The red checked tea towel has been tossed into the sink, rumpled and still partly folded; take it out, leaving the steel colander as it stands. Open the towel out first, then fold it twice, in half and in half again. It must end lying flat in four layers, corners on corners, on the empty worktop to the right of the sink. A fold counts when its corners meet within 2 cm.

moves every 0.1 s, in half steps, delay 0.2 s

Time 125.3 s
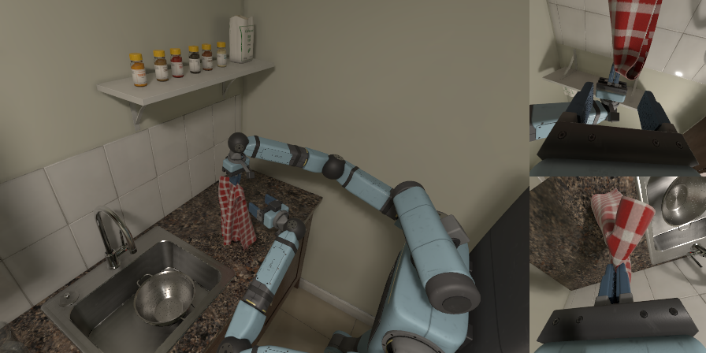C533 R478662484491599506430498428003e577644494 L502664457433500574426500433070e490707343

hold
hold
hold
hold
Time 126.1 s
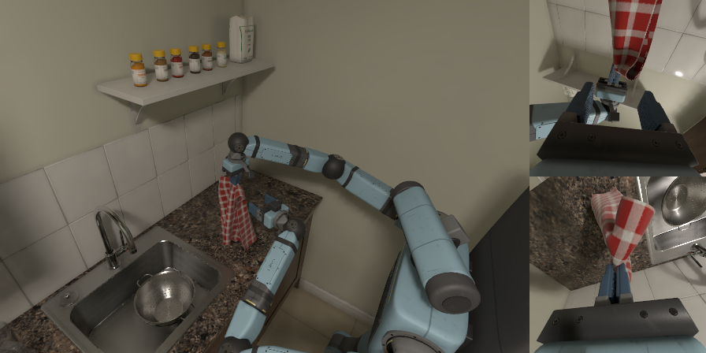C533 R478662484491599506430498428003e577644494 L502664457433500574426500433070e490707343

hold
L496500500496502504496
L490500501495506510500e487482483
L484500501491510517500
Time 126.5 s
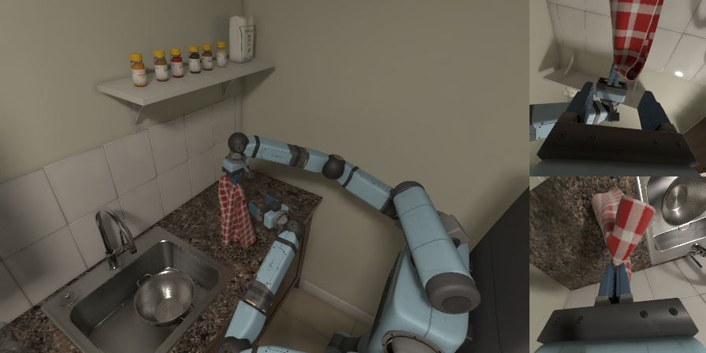C533 R478662484491599506430498428003e577644494 L502664457433500574426498433067e490706343

L480502501486514521500
L478500502486516523500
L478502502486518525500
L478502502484518525500
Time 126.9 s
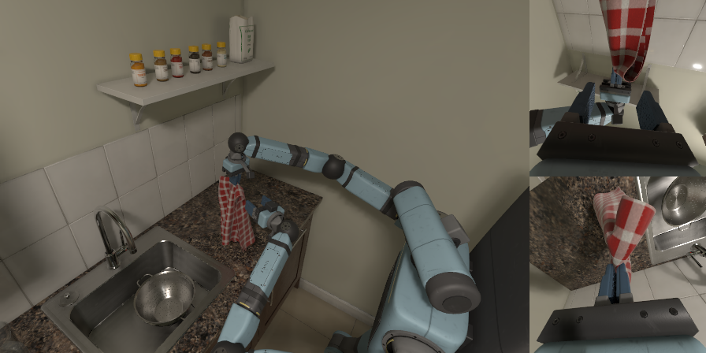C533 R478662484491599506430498428003e577644494 L498665458441497581421481442066e485701336

L480502499484516525500e477458462
L480500501486516525500e477456460
L478502502486518525500
L478502502484518525500
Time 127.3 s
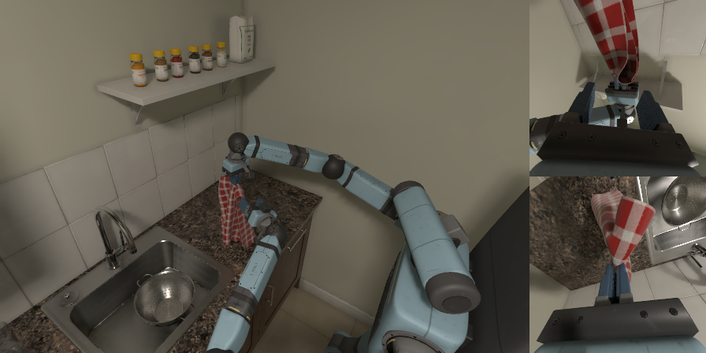C533 R478662484491599506430498428003e577644494 L493665458453496588420459455066e480692327

L480502501484516525500
L480502503486516523500
L478502506487514521500
L481500517491510515500
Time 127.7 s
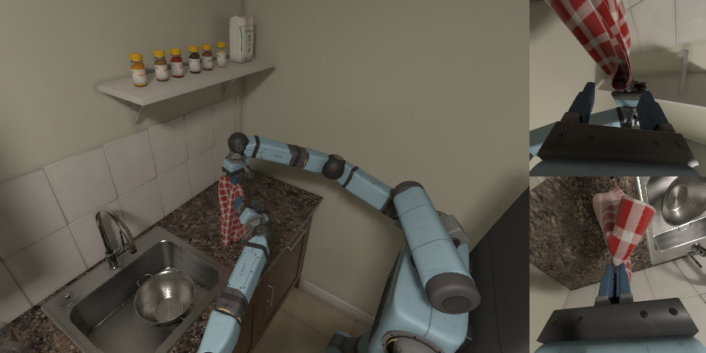C533 R478662484491599506430498428003e577644494 L489666459465499594425440471066e477683321

L484500527495506508500
L487502535
L487502539
L489500541
